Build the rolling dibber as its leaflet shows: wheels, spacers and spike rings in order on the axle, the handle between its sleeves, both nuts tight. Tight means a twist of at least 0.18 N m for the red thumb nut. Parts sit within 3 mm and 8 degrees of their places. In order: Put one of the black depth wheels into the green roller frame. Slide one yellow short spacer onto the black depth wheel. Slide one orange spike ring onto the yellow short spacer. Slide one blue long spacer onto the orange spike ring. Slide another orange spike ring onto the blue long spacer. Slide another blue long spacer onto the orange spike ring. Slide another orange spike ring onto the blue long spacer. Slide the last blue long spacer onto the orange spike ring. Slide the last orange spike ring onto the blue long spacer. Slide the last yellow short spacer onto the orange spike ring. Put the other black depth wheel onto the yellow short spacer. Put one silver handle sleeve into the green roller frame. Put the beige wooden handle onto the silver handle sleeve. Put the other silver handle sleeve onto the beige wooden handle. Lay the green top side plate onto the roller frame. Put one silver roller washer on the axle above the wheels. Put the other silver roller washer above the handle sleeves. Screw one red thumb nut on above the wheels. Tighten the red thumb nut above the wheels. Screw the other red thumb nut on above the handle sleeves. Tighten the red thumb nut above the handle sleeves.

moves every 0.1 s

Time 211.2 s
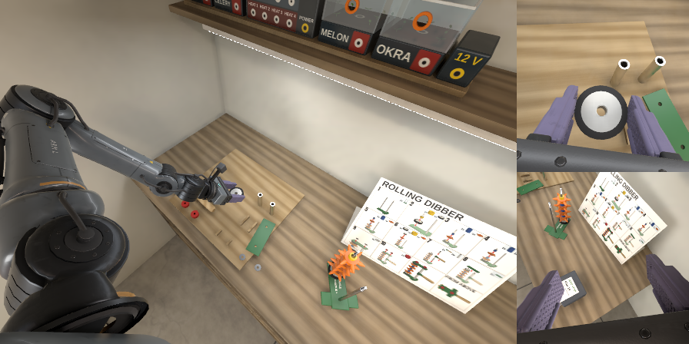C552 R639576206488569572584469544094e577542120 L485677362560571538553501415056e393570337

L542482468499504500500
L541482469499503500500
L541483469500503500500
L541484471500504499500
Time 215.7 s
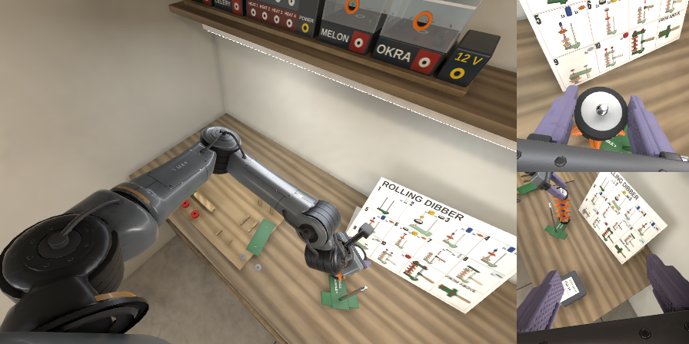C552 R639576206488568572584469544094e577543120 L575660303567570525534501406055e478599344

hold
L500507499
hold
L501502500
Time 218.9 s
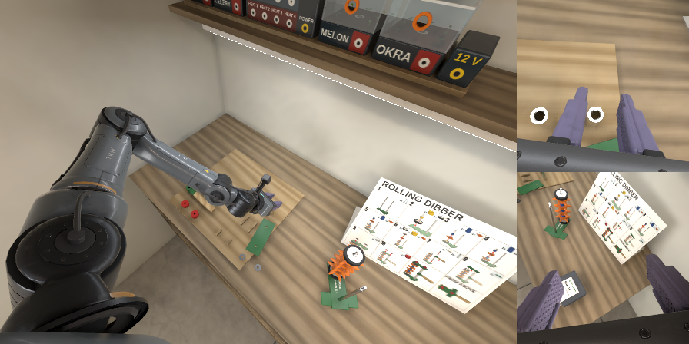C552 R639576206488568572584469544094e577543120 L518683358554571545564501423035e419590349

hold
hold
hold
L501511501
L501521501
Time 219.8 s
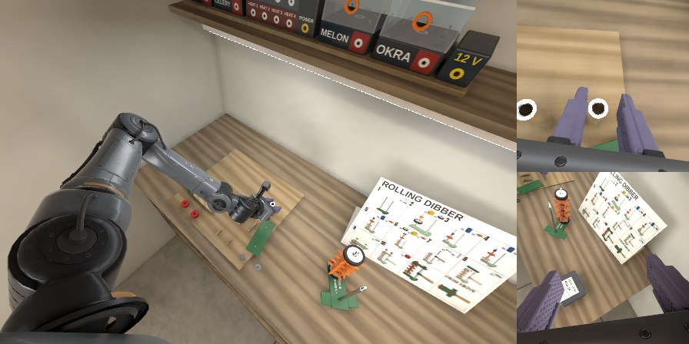C552 R639576206488569572584469544094e577543120 L518693359554571545564500423035e424595349

hold
L500500500500500500472
hold
hold
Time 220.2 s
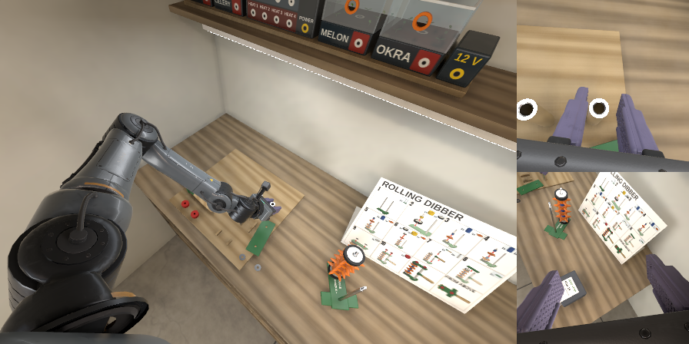C552 R639576206488568572584469544094e577543120 L518693359554571545564500423027e424595349

hold
hold
hold
hold
hold
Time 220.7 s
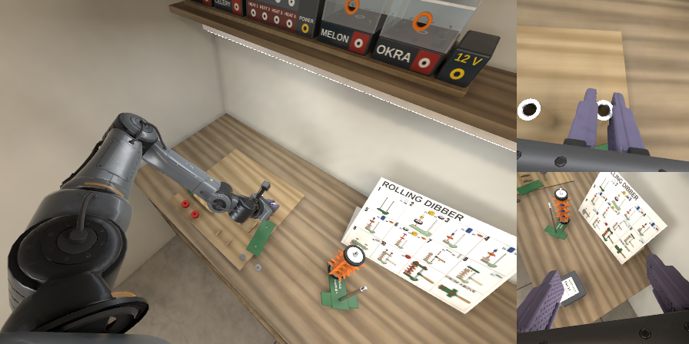C552 R639576206488568572584469544094e577543120 L518693359554571546564501423017e424595349

L501485498
L501469497
L502463495
L504463493
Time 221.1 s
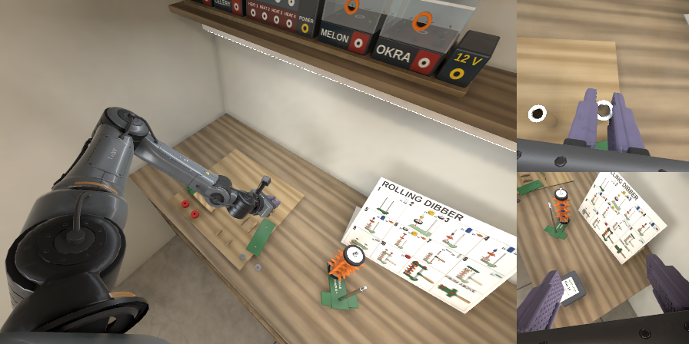C552 R639576206488568572584469544094e577543120 L518683358554571545564501423017e419590349

L510463484500502500500
L516465474500504500500
L520471465500505500500
L522476460500506500500
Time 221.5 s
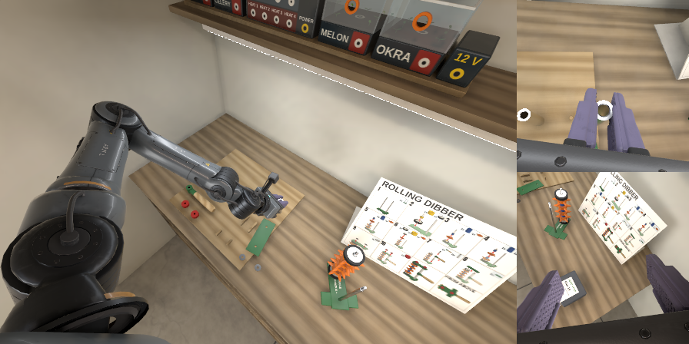C552 R639576206488568572584469544094e577543120 L525668347557571542560501420017e420587350

L522477457500506500500e527503507
L521477455500505500500e537503507
L522477456500505500500
L523477456499506500500
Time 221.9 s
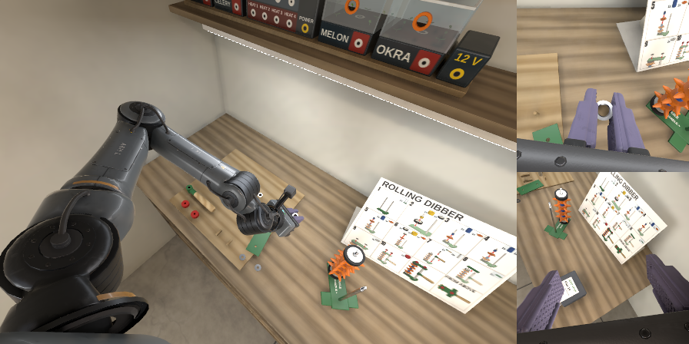C552 R639576206488569572584469544094e577543120 L535658328560570537552500415017e434589353

L522477456499506501500
L521478456500505501500e583496494
L522478457500504500500e588478489
L523479459500505500500e585462480
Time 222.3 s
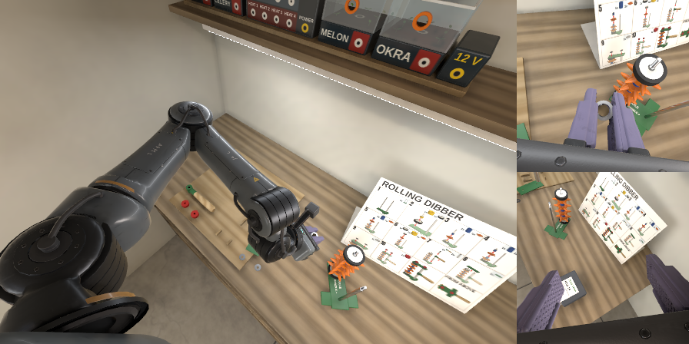C552 R639576206488569572584469544094e577542120 L544647308564570531544499410017e467586351

Re499499500 L522479458501505501500e579447471
L521479457501505502500e568439463
L524479456500505501500e555440458
L523484459500505501500e541451459
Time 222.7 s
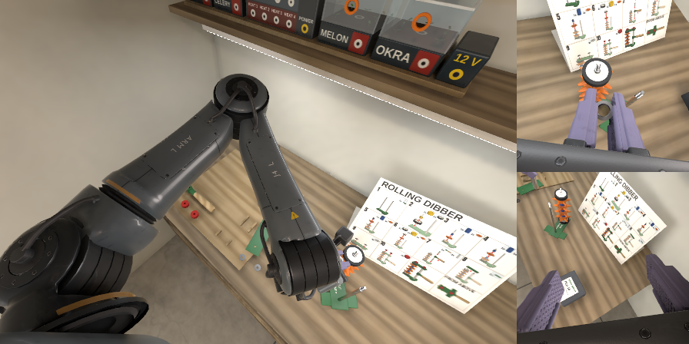C552 R639576206488569572584469544094e577542120 L555638290566570526537500407017e497562337

L521491469500504500500e526465468
L518500481e517479476
L510503490e509488486
L504501495e504491492
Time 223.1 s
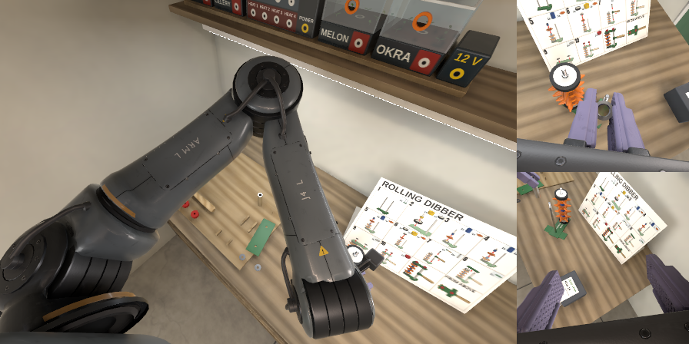C552 R639576206488569572584469544094e577542120 L562636280567570524534501406017e506551325

hold
hold
hold
L509499501e500494497
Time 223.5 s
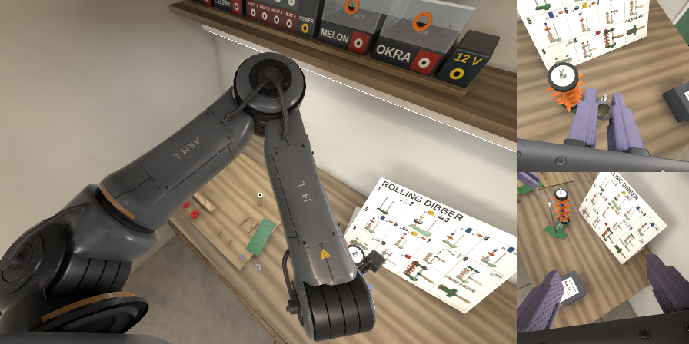C552 R639576206488568572584469544094e577542120 L563636280567570524534500406017e506549324

L517499502e500495497
L520500502
L517501502
L513500501
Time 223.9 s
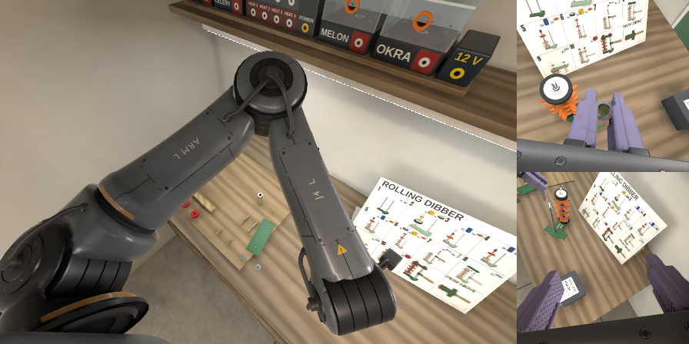C552 R639576206488568572584469544094e577542120 L571636281567571524534501406017e507549324

L510500500
L506501500
L503501501
L502502501
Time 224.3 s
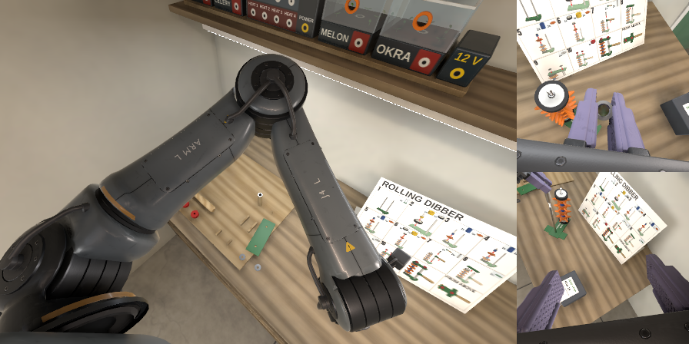C552 R639576206488568572584469544094e577542120 L574637281567570524534500406017e507550324

L501504500
L500506499
L499506499
L500507500
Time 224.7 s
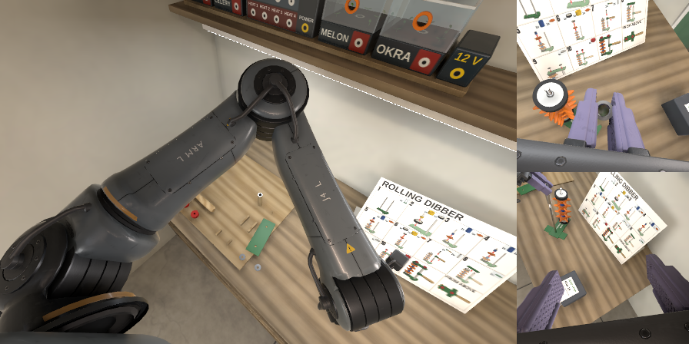C552 R639576206488568572584469544094e577542120 L574639281567571524534500406017e508551324

L501509500
L500512500
L500514501
L500517501
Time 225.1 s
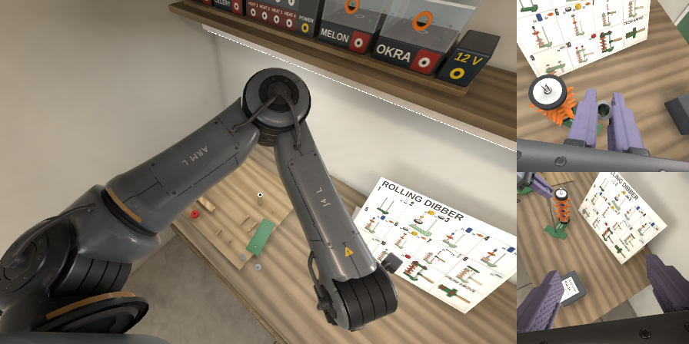C552 R639576206488569572584469544094e577542120 L574644281567571524534500406017e509555324

L500521500e505512498
L500529500e507518497
L500535500e506522498
L500538499e507525497
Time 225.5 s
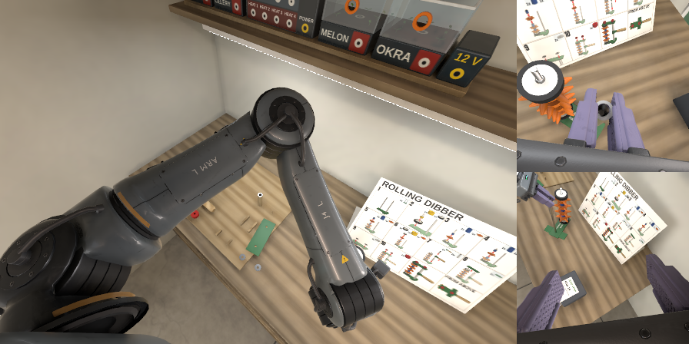C552 R639576206488569572584469544094e577542120 L574655281567571524534501406017e511563323

L501538500e505524497
L501538500e506523497
L501538500e504522494
L500539500e504524496
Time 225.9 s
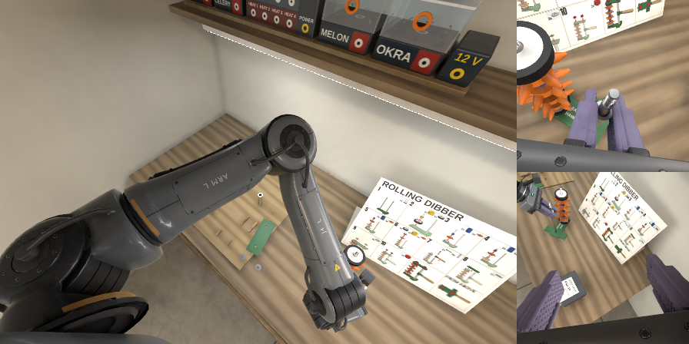C552 R639576206488569572584469544094e577542120 L574674281567571524534501406017e514574321

L500538500e498531502
L500533500e494531503
L500527500e495524502
L500521500e495519502
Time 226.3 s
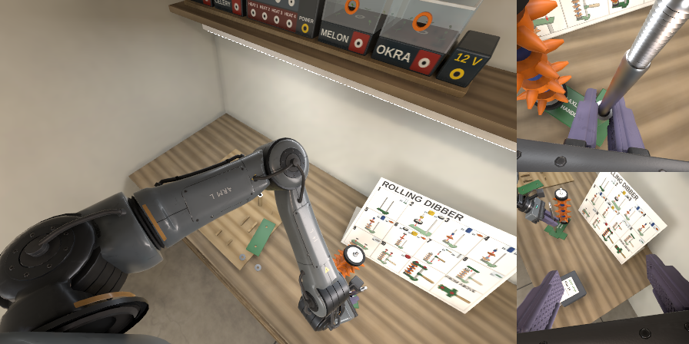C552 R639576206488568572584469544094e577542120 L574689281567570524534501406017e513586321

L500515500500500500518e497513501
L500507500
hold
L500500500
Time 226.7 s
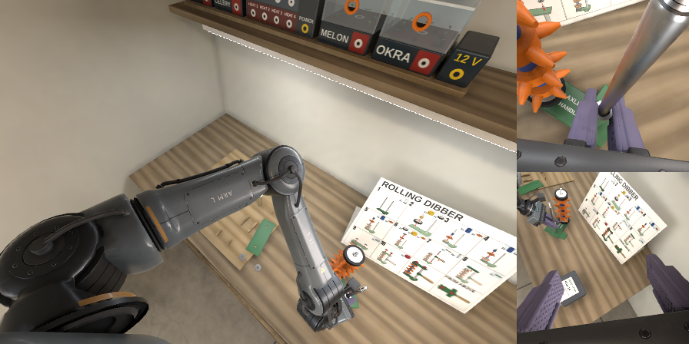C552 R639576206488568572584469544094e577542120 L574693281567570525534501406018e512590321

hold
hold
hold
hold
L488491497
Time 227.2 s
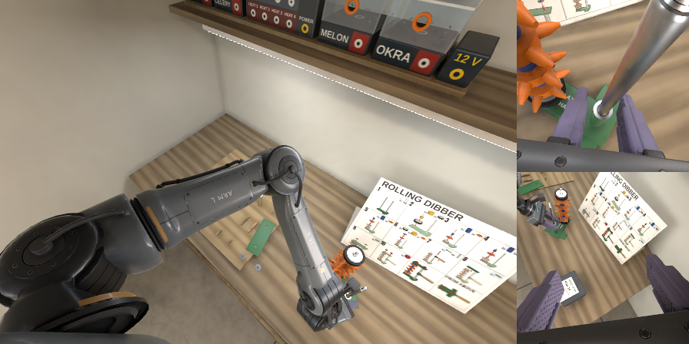C552 R639576206488568572584469544094e577542120 L574693281567570524534501406035e512590321

L477482494500500500509
L470481497
L468484502499498500500
L467489513499491501500
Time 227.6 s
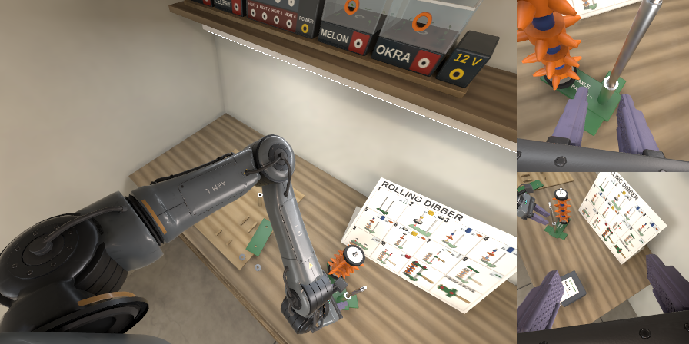C552 R639576206488568572584469544094e577542120 L562685279566571524535500406035e506589328

L466495524499485503500
L465499534499482503500e457548518
L467501539499482502500e458543512
L474502533499486502500e462536507
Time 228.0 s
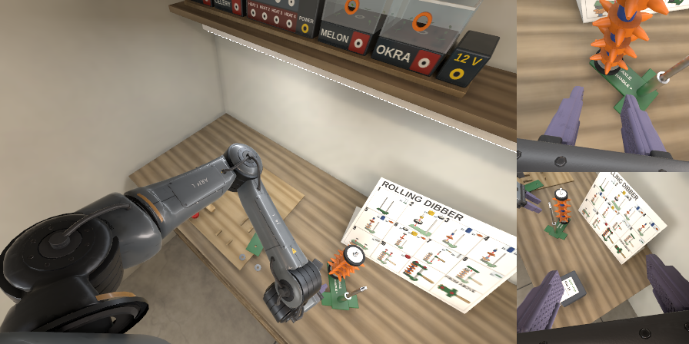C552 R639576206488568572584469544094e577542120 L547684292556574537556499417044e488607336

L480503524499490502500e454541501
L484503519500491501500e442552494
L482503520500491501500e440548489
L478503524500490501500e439539486
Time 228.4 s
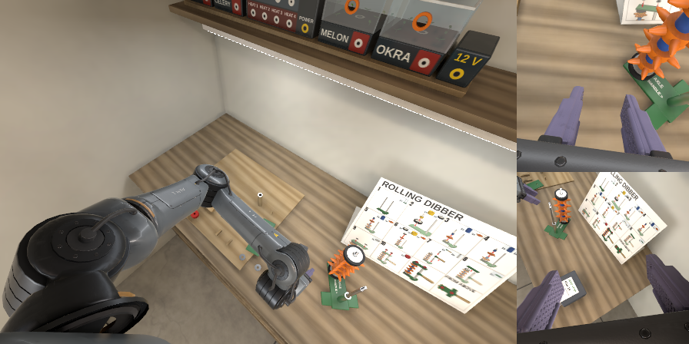C552 R639576206488568572584469544094e577542120 L538684301549576544567500426044e465626334

L474502530499487501500e438530486
L468503535499485502500e438518489
L466501538499483502500e440507492
L465500539498483501500e445502491
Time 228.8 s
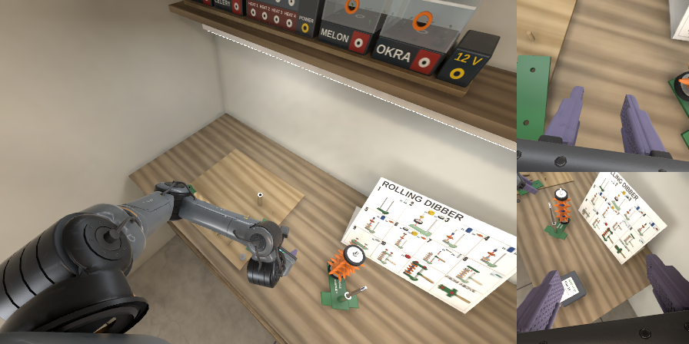C552 R639576206488568572584469544094e577542120 L525685316535578552582501443044e438636328

L465501539498483501500e452503486
L466501539498482501500e458507479
L464502537498482501500e464507474
L462502536498482501500e468509471
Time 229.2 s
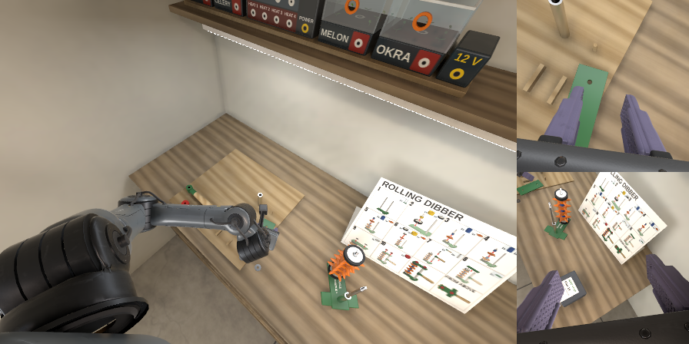C552 R639576206488568572584469544094e577542120 L509686332519581556594500467044e418638318

L460501533497482500500e473511465
L459502530497482500500e478511464
L458504529498482500500e481508468
L457505529498482500500e485507470
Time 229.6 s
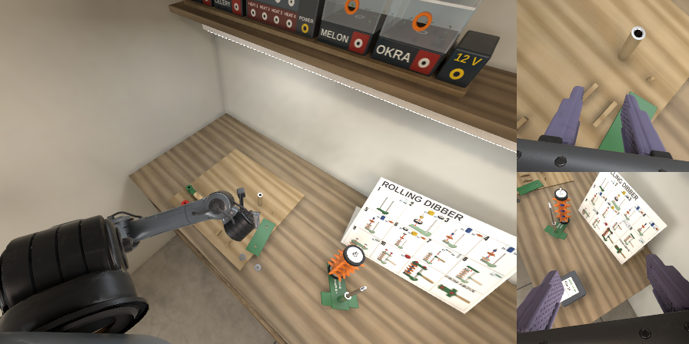C552 R639576206488568572584469544094e577542120 L490687346504583555600500493044e408642303

L457505527497482500500e492509468
L457504525497482500500e499510468
L458504524498482500500e504511471
L458505525498482500500e508511476
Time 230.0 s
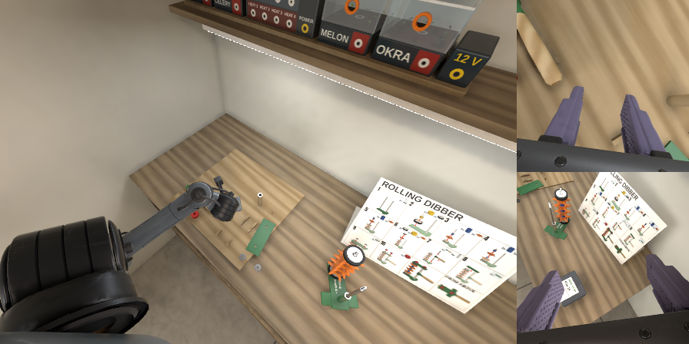C552 R639576206488568572584469544094e577542120 L470689358489586551598500521044e406647289

L457506525497482500500e511510481
L458505525497483499500e512508488
L459504524498483499500e513507494
L459504523498482499500
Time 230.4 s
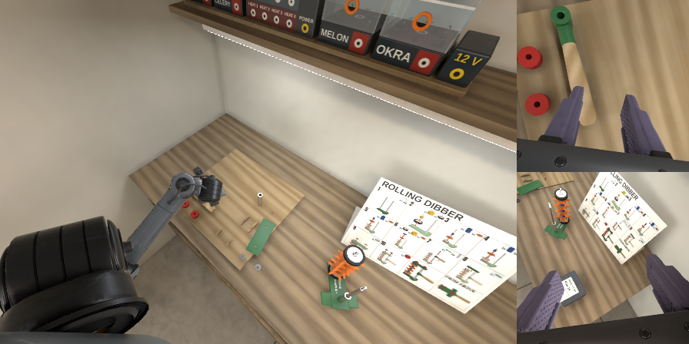C552 R639576206488568572584469544094e577542120 L453692367479588543590500543044e412651282

L459504524498482498500
L459505525498482498500
L461505524498483499500
L466505521498485499500
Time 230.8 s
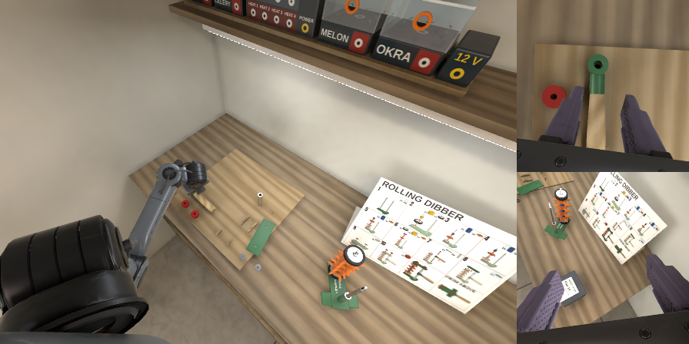C552 R639576206488568572584469544094e577542120 L434694377471590533575500566044e417652286

L475507516499489499500
L485508511500494500500
L493505505500498500500
hold
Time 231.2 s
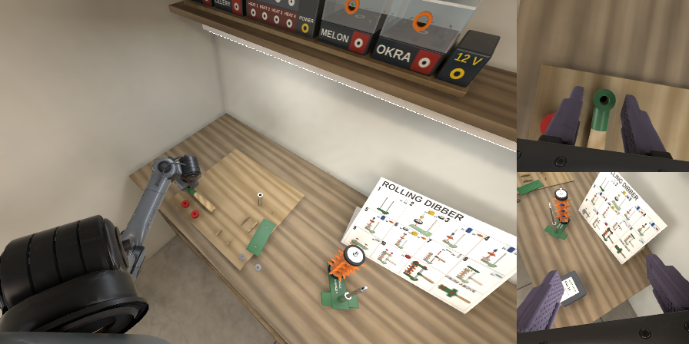C552 R639576206488568572584469544094e577542120 L423697383468591527565501576044e414650290

hold
hold
L501510501500498500500
L502520501500497500500
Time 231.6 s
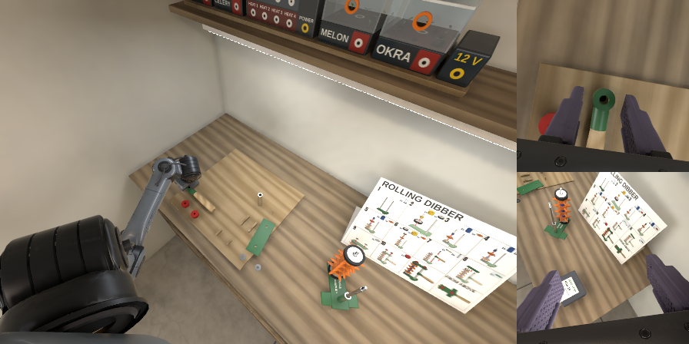C552 R639576206488568572584469544094e577542120 L424699383468591526564501577044e413649291

L501522501
L500519501
L500512501
hold
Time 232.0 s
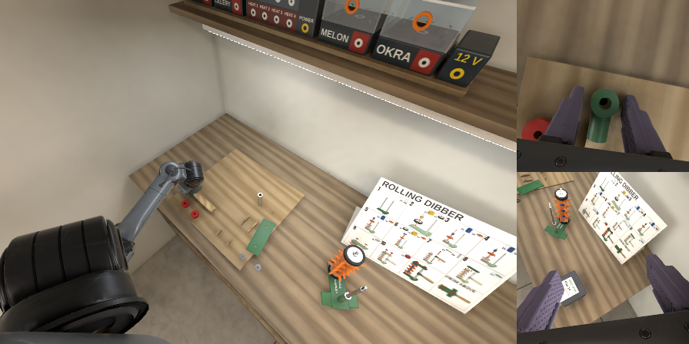C552 R639576206488568572584469544094e577542120 L424707384467591526563501578044e407645294

hold
L500500499500500500470
hold
hold
hold
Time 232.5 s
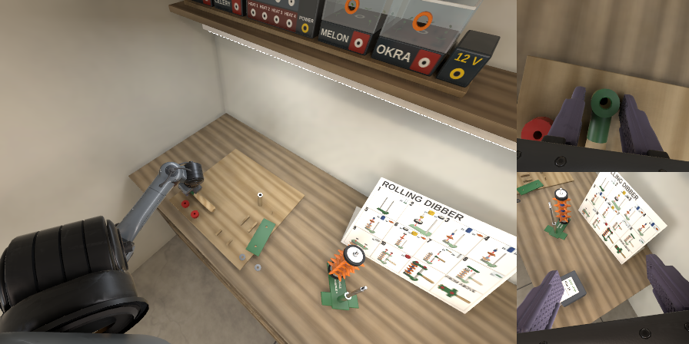C552 R639576206488568572584469544094e577542120 L424707383467591526563501578040e407645294

hold
hold
hold
hold
Le498498503
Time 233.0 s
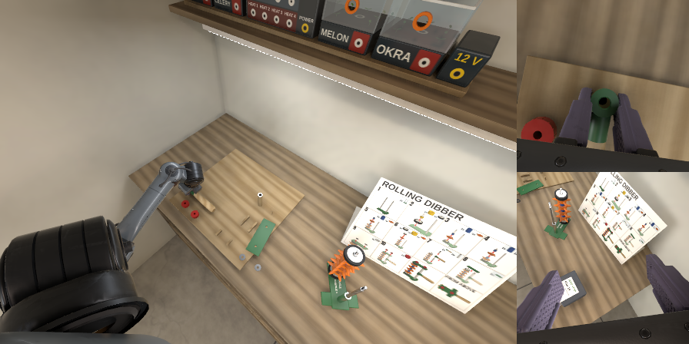C552 R639576206488568572584469544094e577542120 L424707383467591526563501577027e407645294

Le495494509
Le492491513
Le491489515
Le491487516
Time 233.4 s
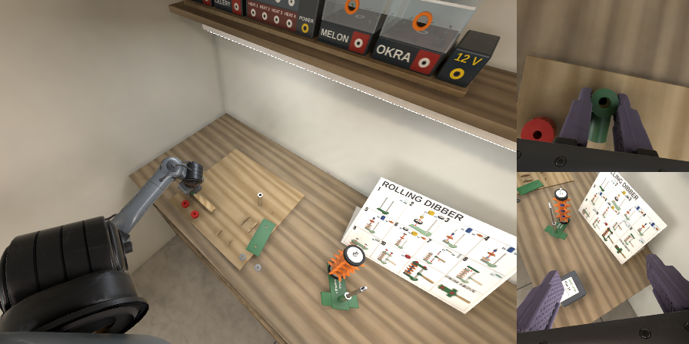C552 R639576206488568572584469544094e577542120 L424707383467591526563501577027e403642299

Le490485517
Le489484518
Le489482519
Le489480519
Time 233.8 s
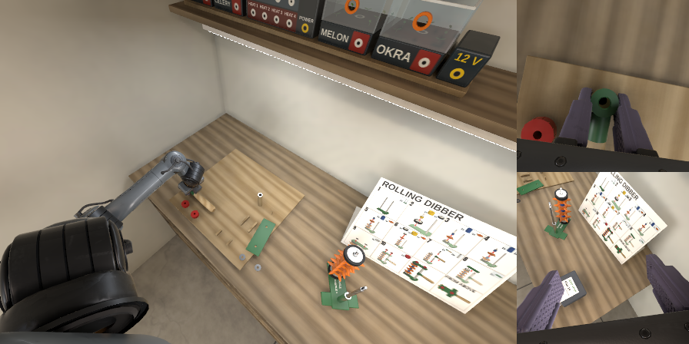C552 R639576206488568572584469544094e577542120 L424707383467591526563501578027e399634306

Le490477520
Le491476521
Le492475521
Le494474521
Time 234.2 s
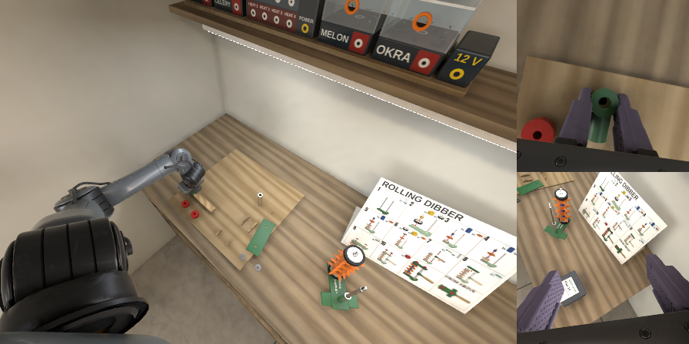C552 R639576206488568572584469544094e577542120 L424707383467591526563501578027e394624315

L501500500e496473522
Le498474521
Le500473521
Le502472521
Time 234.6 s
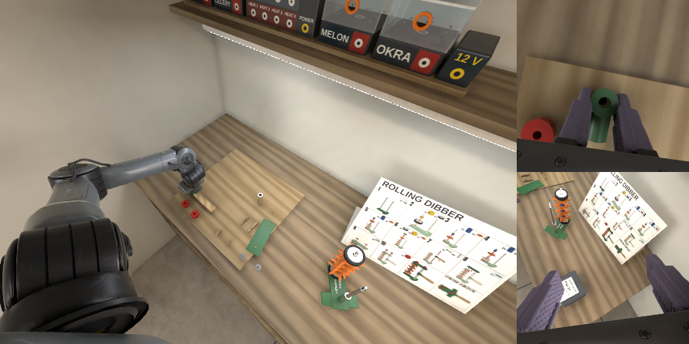C552 R639576206488568572584469544094e577542120 L424707384467591526563501577027e393612325

Le504472520
Le507473520
Le511466525
Le510473519
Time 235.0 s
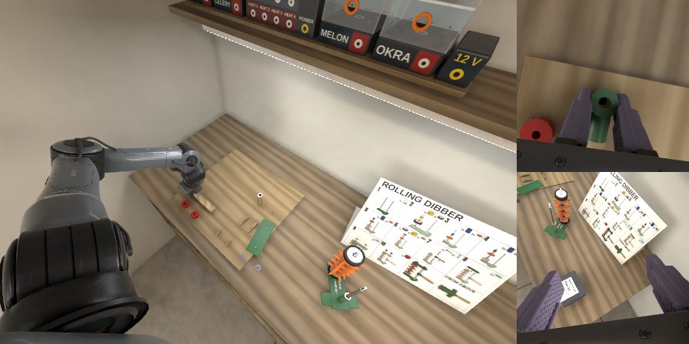C552 R639576206488568572584469544094e577542120 L424707384467591526563501578027e396600334

Le509480514
Le510481513
Le510484511
Le508488508
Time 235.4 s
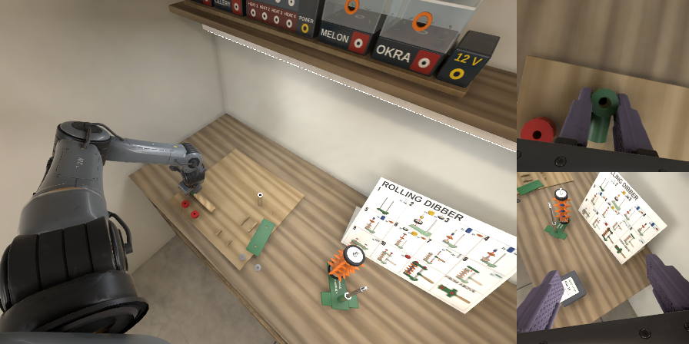C552 R639576206488568572584469544094e577542120 L424707383467591526563501578027e401592340

Le506491506
L500500500e506491506
Le505492505
hold
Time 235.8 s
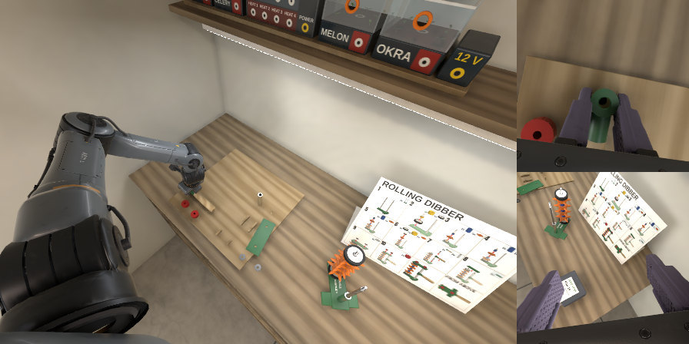C552 R639576206488568572584469544094e577542120 L424706383467591526563501577027e403589342

L502492499
L504477498
L511468495500502500500
L522467488500504500500
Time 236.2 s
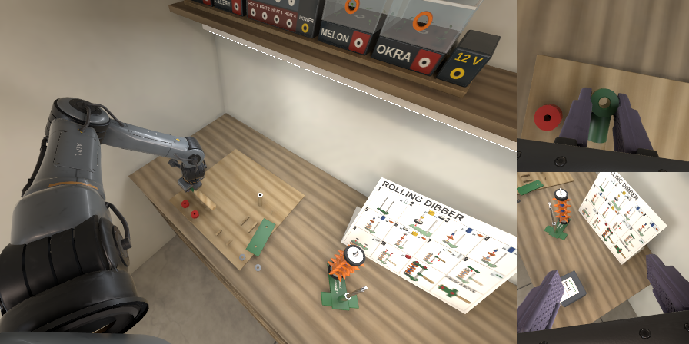C552 R639576206488568572584469544094e577542120 L428696381467591527565500576027e404581344

L533472480500506500500
L540479476500508500500
L542483473499508500500
L544484472499508500500e506532499
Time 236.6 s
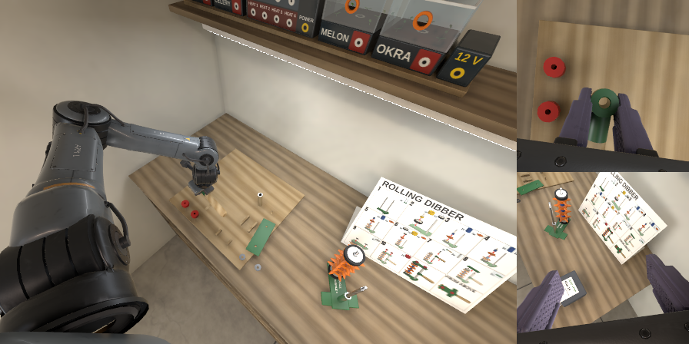C552 R639576206488569572584469544094e577542120 L446687371471591530573501568027e405582344

L537486478500507500500e512527501
L524492487500504500500e513512504
L513496492500502500500e512501505
L510497494500502500500e511495506
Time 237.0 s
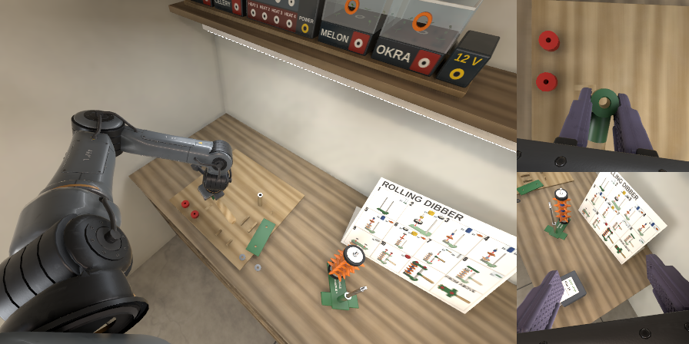C552 R639576206488569572584469544094e577542120 L455683365473591533577500563027e410589345

L510497493499502500500e510493506
L510496494e511493506
L510496494500502500500e512493506
L510497493500502500500e512493506
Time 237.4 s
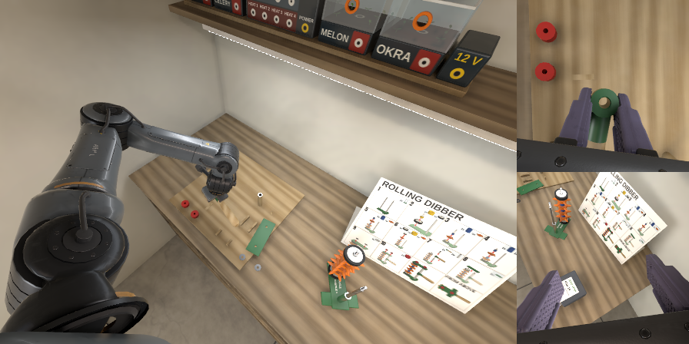C552 R639576206488569572584469544094e577542120 L460682362474591533579501561027e415586348

L511497493500502500500e513493506
L514495492499503500500e518489507
L516493490499503500500e522488507
L518493490500503500500e523490507
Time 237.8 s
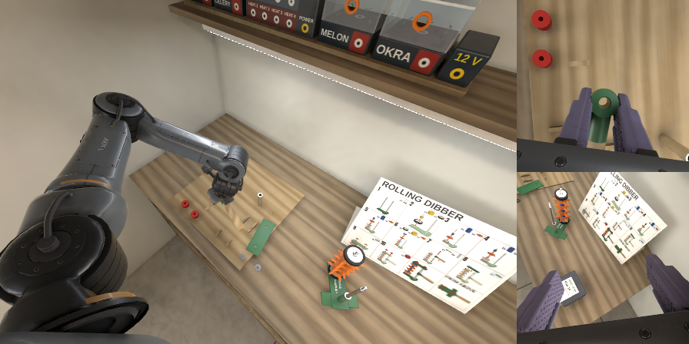C552 R639576206488568572584469544094e577542120 L466680359475591534582501558027e422582351

L518494489500503500500e524491506
L522492488500504500500e529489506
L531489482500506500500e542483507
L540486477500508500500e554480504
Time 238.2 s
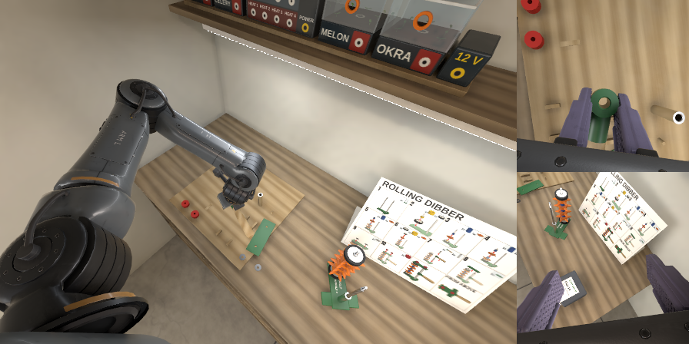C552 R639576206488569572584469544094e577542120 L478675352478591536586500551027e437576354

L543485474500508500500e560477500
L542485471499508500500e562472494
L541485469499508500500e563468487
L540484467499508500500e562468480
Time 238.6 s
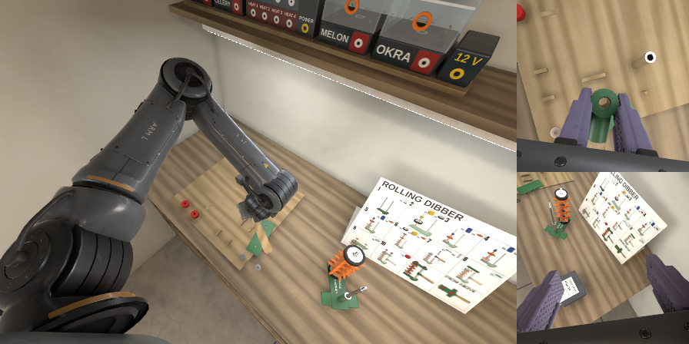C552 R639576206488569572584469544094e577542120 L497669339483591539592500540027e464564352

L539484465499508500500e557470475
L537485465500508500500e551476473
L534485464500508500500e544482472
L534486463499508500500e540480469
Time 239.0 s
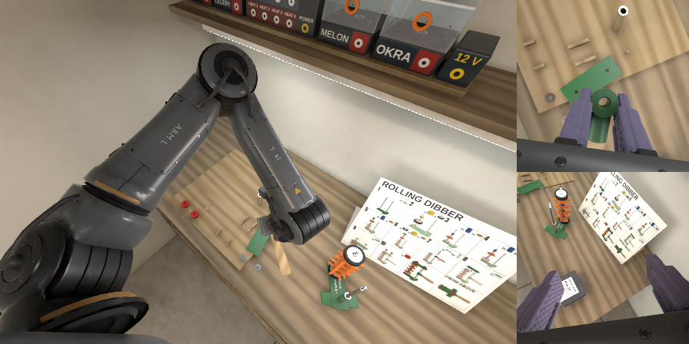C552 R639576206488569572584469544094e577542120 L513662324488591541596500528027e488553341

L535487463499508500500e538483466
L535488463499508500500e536482461
L535488461499509500500e533483459
L534487461500509500500e528489463
